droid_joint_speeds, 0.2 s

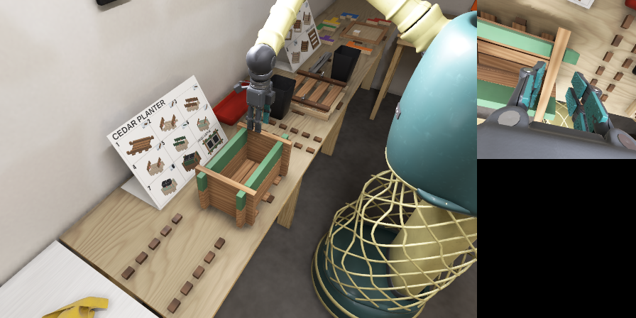R joints 120 16 60 109 114 63 93, 632 82 201, -1 -1 -100, -24 -97 1, 46. Torso joints 693. Camera 453 902 854, 21 -68 -71, -96 -29 0

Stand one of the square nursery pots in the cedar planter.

[0.14, 0.26, -0.04, 0.14, 0.06, 0.14, -0.16, 0.59, 0.000]
